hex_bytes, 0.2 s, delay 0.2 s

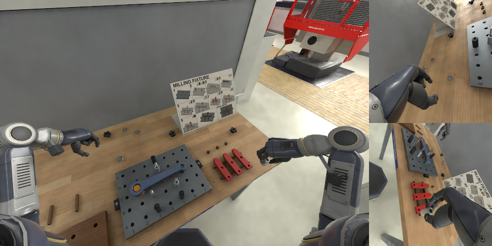R 333 495 270, 5 99 16, -96 0 29, 12, tips 15 33 124, 24 60 125, 6 60 125, -10 43 56, -22 42 51. L -398 493 322, 0 100 0, -44 0 -90, 20, tips 15 -22 124, 15 -71 126, 6 -43 74, -10 -40 66, -21 -39 59. Base. Head 0 46. Camera 1481, 0 72 70, 100 0 0

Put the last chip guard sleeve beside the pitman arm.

8FFA067BB7E47FB720FFF800800800800800800800800800800800800800800800800800800800800800C9C800800800800800800800800800800800800800800800800800800800800
